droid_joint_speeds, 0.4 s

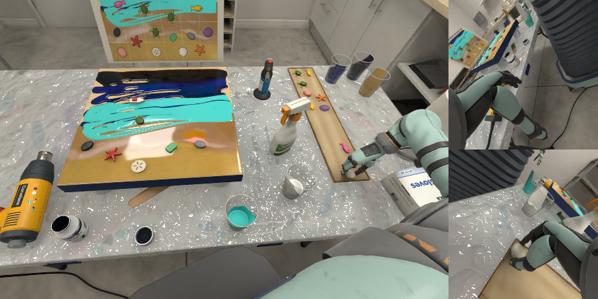R joints -14 54 24 79 134 -118 -56, 228 -541 37, -11 4 -99, 33 94 0, 19, tips 13 16 104, 13 59 105, 5 37 58. L joints -21 68 21 90 139 -99 -53, 270 517 101, -7 -3 -100, -41 91 0, 81, tips 13 16 100, 18 -95 101, 3 -95 102. Torso joints 256. Base. Head -25 50. Camera 116 -32 611, 49 -27 -83, -42 -91 5

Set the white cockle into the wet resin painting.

[0.11, 0.36, -0.04, -0.07, 0.34, -0.07, 0.20, 0.95, 0.000, 0.000, 0.000, 0.000, 0.000, 0.000, 0.000, 0.000, 0.000, 0.00, 0.00, 0.00, 0.00, 0.00, 0.00, 0.00, 0.00, 0.000, 0.000, 0.000, 0.000, 0.000, 0.000, 0.000, 0.000, 0.000, 0.000, 0.000, 0.000, 0.000, 0.00, 0.00]
